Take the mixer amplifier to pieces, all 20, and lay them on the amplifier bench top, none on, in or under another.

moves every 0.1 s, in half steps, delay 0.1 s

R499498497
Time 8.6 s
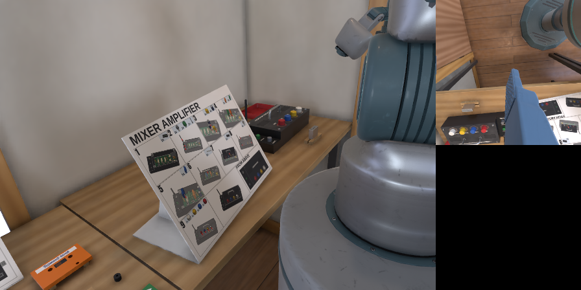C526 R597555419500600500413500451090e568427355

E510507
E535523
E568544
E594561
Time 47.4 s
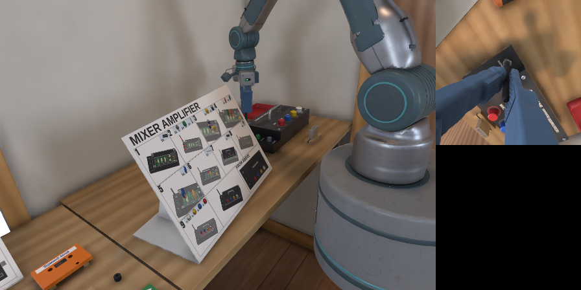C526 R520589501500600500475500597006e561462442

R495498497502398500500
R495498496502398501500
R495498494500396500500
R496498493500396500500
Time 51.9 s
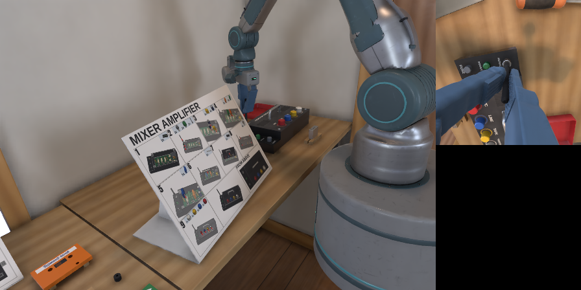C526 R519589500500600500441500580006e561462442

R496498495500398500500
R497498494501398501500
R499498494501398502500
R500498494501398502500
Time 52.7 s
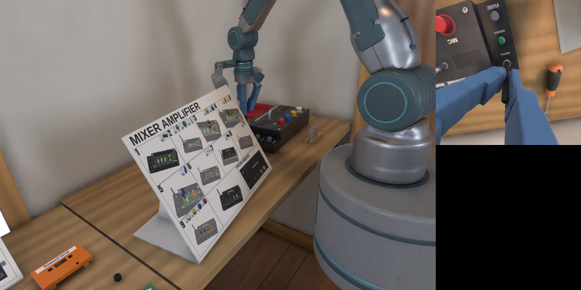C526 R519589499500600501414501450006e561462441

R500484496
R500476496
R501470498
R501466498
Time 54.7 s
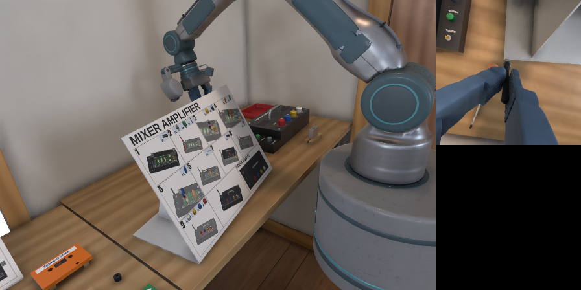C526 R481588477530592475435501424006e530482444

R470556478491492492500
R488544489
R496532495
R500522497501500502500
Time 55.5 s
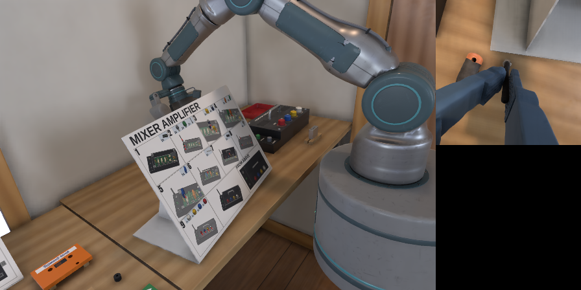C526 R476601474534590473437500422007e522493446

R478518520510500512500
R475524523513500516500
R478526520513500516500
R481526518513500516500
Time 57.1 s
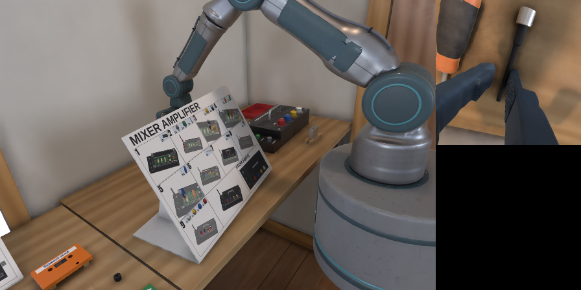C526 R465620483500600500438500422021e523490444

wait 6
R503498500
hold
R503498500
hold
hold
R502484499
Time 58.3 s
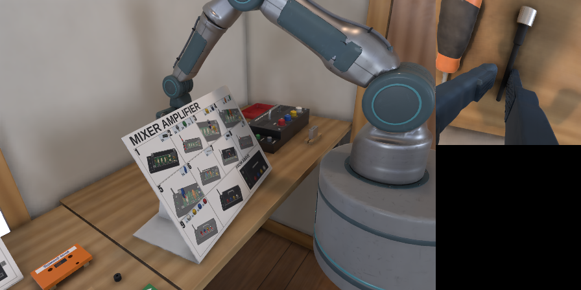C526 R465620483500600500438500422019e523490444

R500466497500500500506
R504444502498498501500
R511432514498494501500
R529436541498480501500
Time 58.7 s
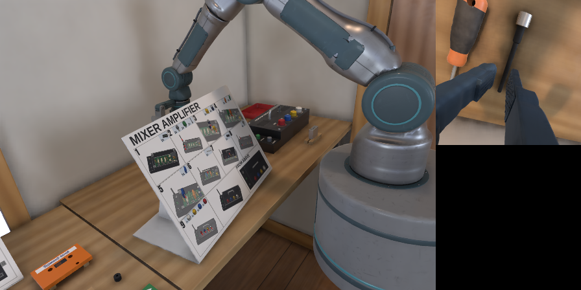C526 R465610484500600500439500421025e527485443

R545446562497468502497
R559458571495460503500
R567468570494456501500
R576472563494454501500
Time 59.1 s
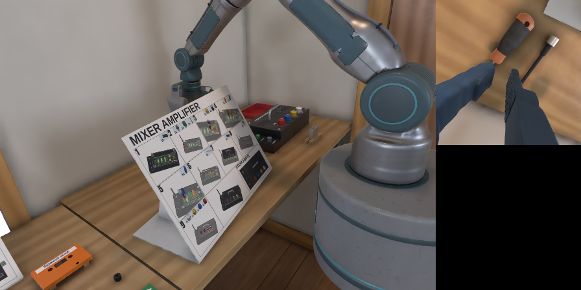C526 R477601499498600496464496407022e536481449

R583476558492452501500
R591478542492448500500
R599482526492444500500
R602486499494444499500
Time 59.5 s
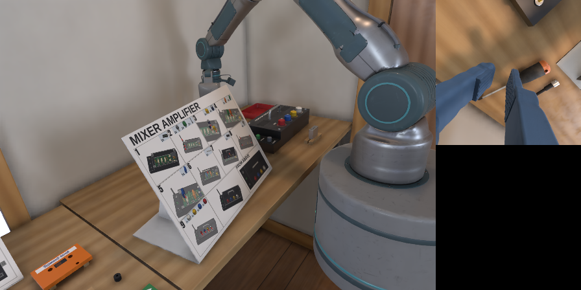C526 R496596508500599489501489401022e546478454

R602490477494446498500
R599496461494448497500
R594500453493450494500
R585506445494456494500
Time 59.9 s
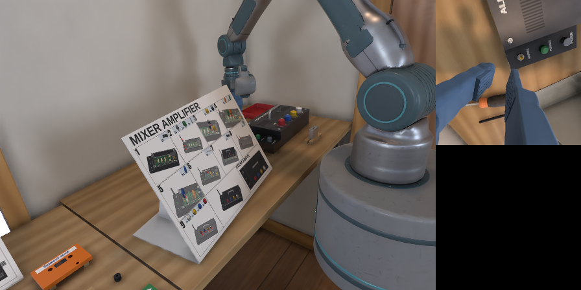C526 R517596502505599486539485409022e555470451

R575510441495460496500
R559514447496468495500
R541516460496476495500
R523520477498486496500
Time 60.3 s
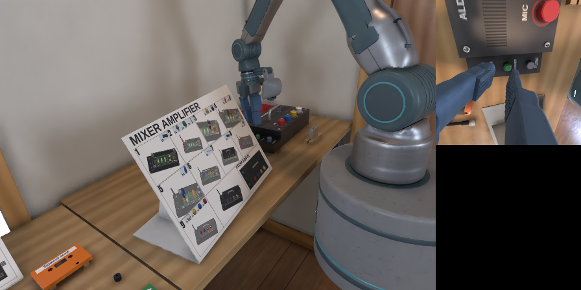C526 R530599492511598485559481422022e559466448

R512520487
R505512494
hold
hold
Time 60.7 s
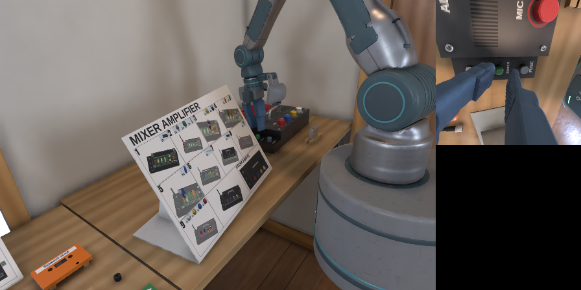C526 R532602490513598485561480423022e558467449

hold
hold
R500498497
hold
hold
R500498497
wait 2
R501512496
R499528494
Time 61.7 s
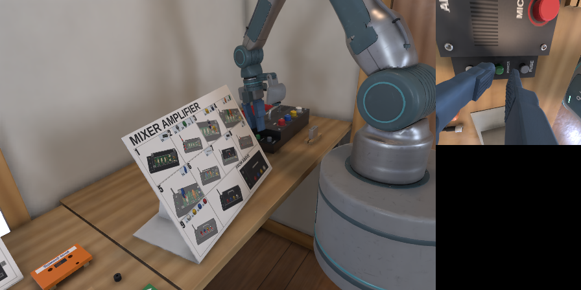C526 R531603490513598485561480423022e558467449

R498534496
R500528497
R501522498
R500514497
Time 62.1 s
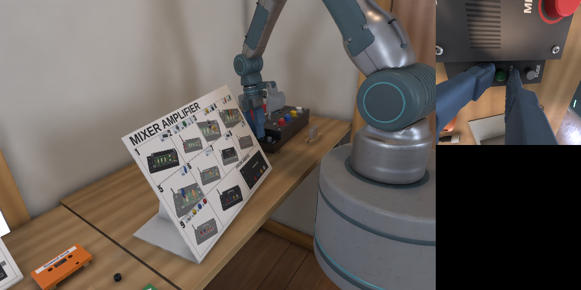C526 R531610490513598484561480423022e555471452

R498508499
R498504499
R500502500502500501490
R500502500500500500490
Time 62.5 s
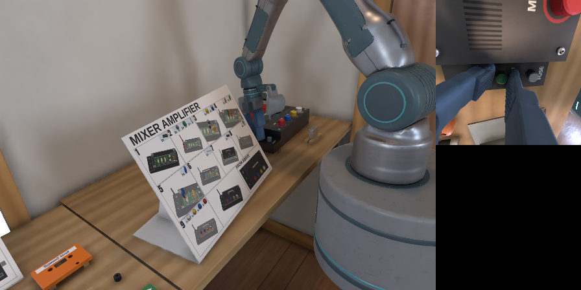C526 R531611490512598484561480423022e555471453

R500502500500500500479
hold
hold
hold
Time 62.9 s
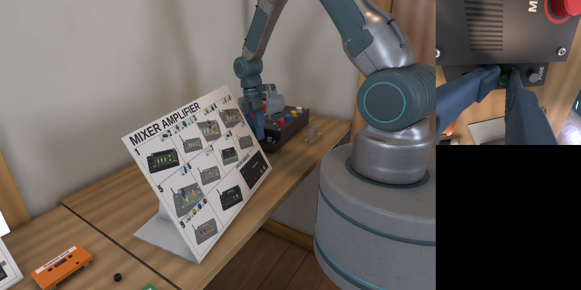C526 R531611490513598484561480423014e555472453

hold
R501498498
R501492498
R501484498
R501476498
R501468496
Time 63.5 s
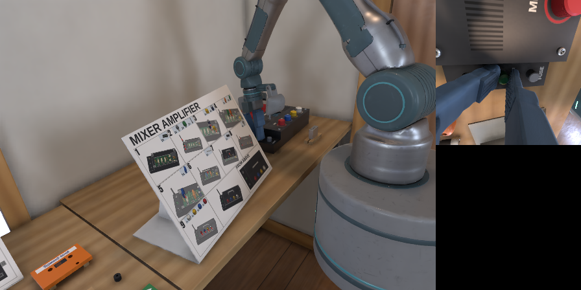C526 R531610490513598484561480423014e556471452

R501466496
R501472498
R500478500
R501486498
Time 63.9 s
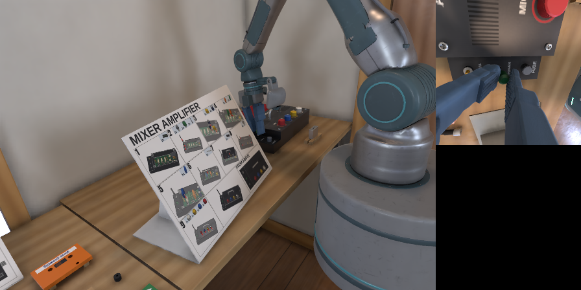C526 R531604490512598485561480423014e558468449

hold
hold
hold
R504482498500502500500
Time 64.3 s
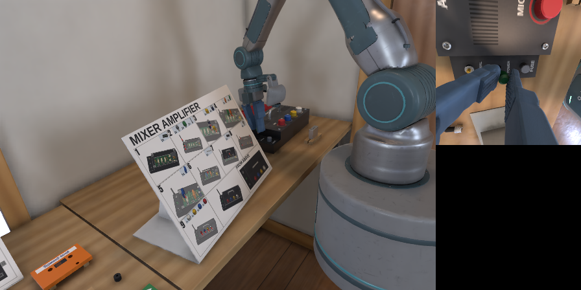C526 R531603490512598484561480423014e558467449

R514464496500504500500
R540456488500510500500
R567460481500516500500
R587474480500520500500
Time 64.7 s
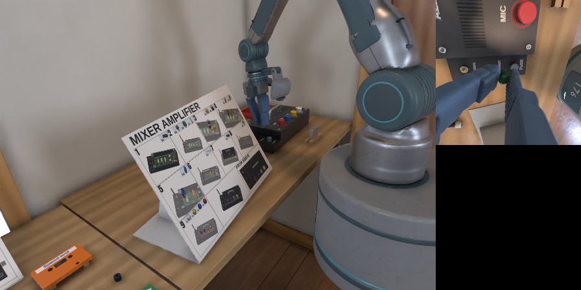C526 R539596488511598484555480419014e565462444

R593492477500520500500
R592514477499520497500
R588532479499520497500
R577552482499518497500
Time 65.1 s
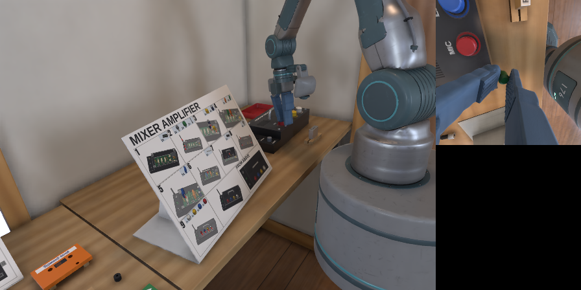C526 R559598484508598482542480412014e575459443

R561566485501514498500
R537564490501508498500
R518554492501504498500
R507540494
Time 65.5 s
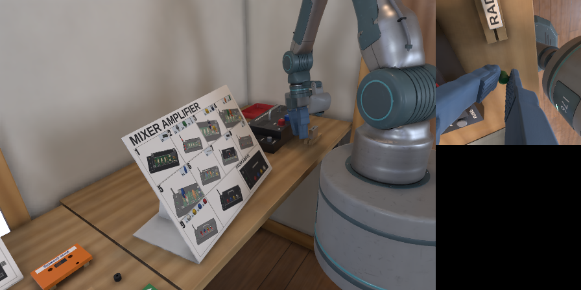C526 R568611482507598481536479409014e576464452

R501528496
R501518498
R501512498
R501508498
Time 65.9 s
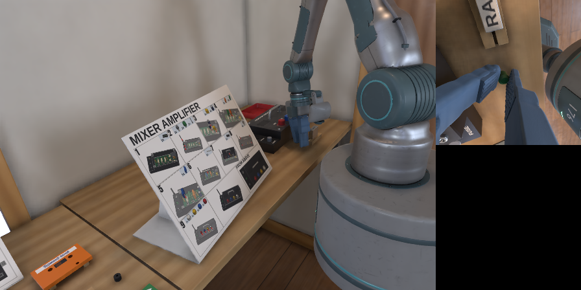C526 R568617482508598481536480409014e575467456

R501504498502500501514
R501500498502500501509
hold
hold
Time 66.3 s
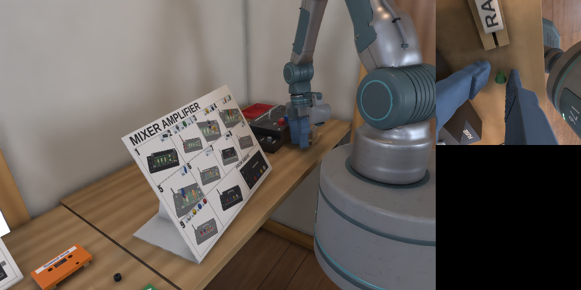C526 R568617482507598482536480409026e575467457

hold
hold
hold
R501498498
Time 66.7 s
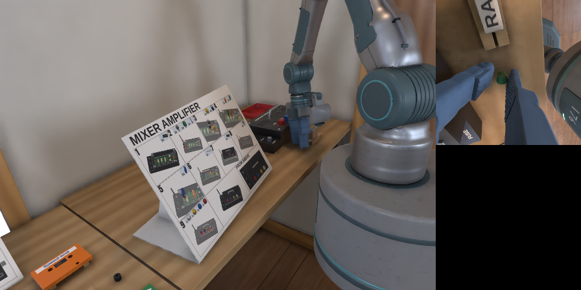C526 R568617482507598482536480409023e575467457

hold
hold
R501484496
R502470494500500500503
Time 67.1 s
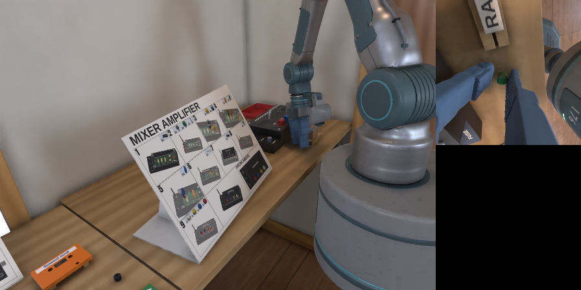C526 R568617482507598482536480409023e575467456

R502450494
R499434497500498500500
R481422499500486500497
R457424500500474500500
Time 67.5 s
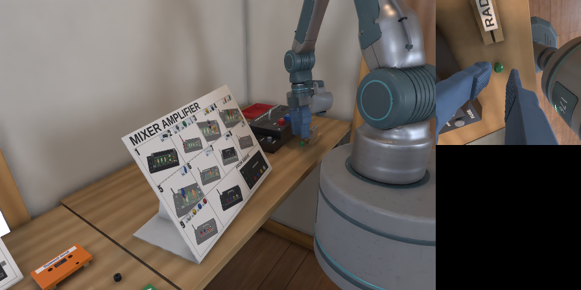C526 R567604481508598482539481410026e577459445

R431440503498462499500
R418460503498452499500
R415486505500450500500
R422508504499454502500
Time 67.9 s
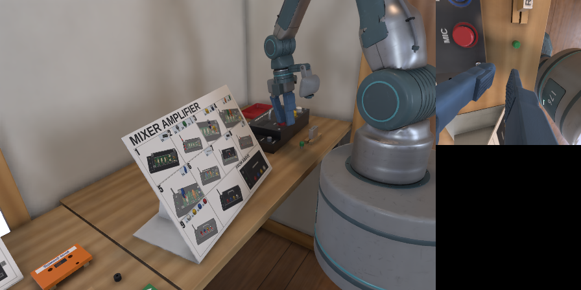C526 R551595483514598486565480427021e570458439

R442522504499464501500
R463528505500476500500
R482528500501488502500
R493522498
